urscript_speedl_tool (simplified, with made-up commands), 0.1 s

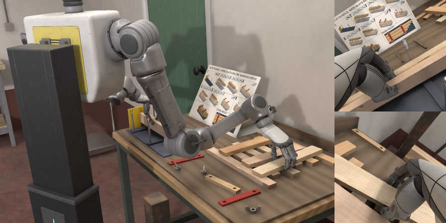R 387 668 1355, 9 99 6, 53 0 -85, 54, tips 13 16 134, 25 86 135, 7 86 136, -11 86 131. L -103 621 1779, 15 99 -8, -90 9 -44, 13, tips 16 -36 134, 25 -65 136, 6 -65 136, -11 -64 131. Base. Camera 716, -2 31 95, 100 8 0

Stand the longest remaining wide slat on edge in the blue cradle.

right: speedl(in_tool([0.000, 0.000, 0.000, 0.00, 0.00, 0.00]), a=5)
right: rq_move(122)
right: set_thumb([0.000, 0.000, 0.000])
right: set_index([0.000, 0.000, 0.000])
right: set_middle([0.000, 0.000, 0.000])
right: set_ring([0.000, 0.000, 0.000])
left: speedl(in_tool([-0.005, 0.006, 0.011, 0.61, -0.02, 0.09]), a=5)
left: rq_move(255)
left: set_thumb([-0.001, -0.010, -0.010])
left: set_index([0.000, 0.000, 0.000])
left: set_middle([0.000, 0.000, 0.000])
left: set_ring([0.000, 0.000, 0.000])
set_base([0.000, 0.000, 0.00])
